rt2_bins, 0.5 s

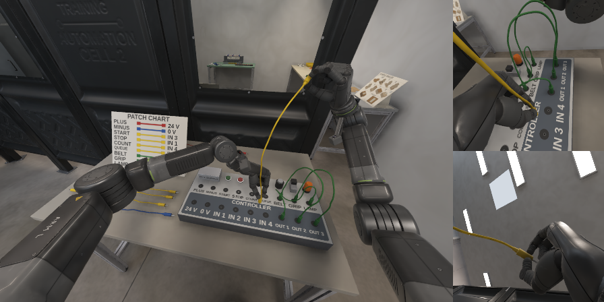R 555 -219 1299, 40 87 29, -62 2 78, 0, tips 18 35 106, 19 56 108, 6 45 63, -10 43 56, -22 42 51. L 436 -123 939, -32 -16 -93, -39 92 -2, 0, tips 14 -37 125, 16 -53 126, 6 -45 63, -10 -42 56, -22 -41 51. Base. Head 0 34. Camera 108 -1 1383, 79 0 -61, 0 -100 0

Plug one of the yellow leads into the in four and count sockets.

0 121 119 100 120 120 147 255 128 128 128 128 128 128 128 128 128 128 128 128 128 128 128 114 114 111 128 128 126 255 128 128 128 128 128 128 128 128 128 128 128 128 128 128 128 128 128 128 128 128
